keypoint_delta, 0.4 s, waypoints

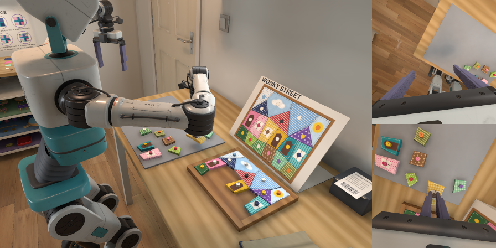R 48 596 907, 0 100 -1, 76 0 65, 12. L -355 406 1211, 0 100 0, 91 0 -40, 128. Base. Camera 1451, 0 52 86, 100 0 0

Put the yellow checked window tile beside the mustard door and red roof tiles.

R529500440504500517494500485 L500500500 B500500500
